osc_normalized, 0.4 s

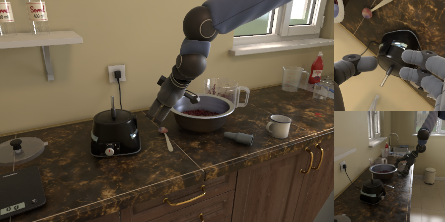R 845 -131 1123, 68 5 -73, -53 72 -44, 35, tips 0 -30 159, 15 28 160, -15 28 160. Camera 92 210 1471, 82 -41 -39, -44 -90 0

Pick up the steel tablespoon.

[0.152, -0.141, -0.142, 0.256, 0.157, -0.333, 0.55, 0.000, 0.000, 0.000, 0.000, 0.000, 0.000, 0.000, 0.000, 0.000]
